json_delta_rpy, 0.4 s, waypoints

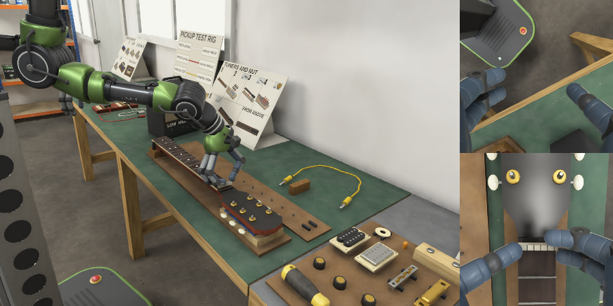R 275 -491 75, -9 -30 -95, -98 17 4, 26, tips 0 -22 130, 12 16 130, -12 26 131. L 222 187 150, 1 0 -100, 79 62 0, 65, tips 0 42 145, 12 -41 147, -12 -41 147. Base. Camera -294 -974 505, 70 58 -42, 65 -76 2

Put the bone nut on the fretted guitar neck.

{"right": {"position": {"x": 0.5, "y": -0.3, "z": -5.3}, "rotation": {"roll": -0.3, "pitch": 0.1, "yaw": 0.5}, "grip": 0.09, "thumb": {"thumb_x": 0.0, "thumb_y": 5.6, "thumb_z": -2.3}, "index": {"index_x": 0.0, "index_y": 0.3, "index_z": 0.2}, "middle": {"middle_x": 0.0, "middle_y": -8.5, "middle_z": -3.0}}, "left": {"position": {"x": -0.1, "y": 0.1, "z": 0.0}, "grip": 0.53, "thumb": {"thumb_x": 0.0, "thumb_y": 0.3, "thumb_z": 0.0}, "index": {"index_x": 0.0, "index_y": -0.8, "index_z": 0.0}, "middle": {"middle_x": 0.0, "middle_y": -0.4, "middle_z": 0.0}}, "base": {"forward": 0.0, "left": 0.1, "turn_left": 0.0}}
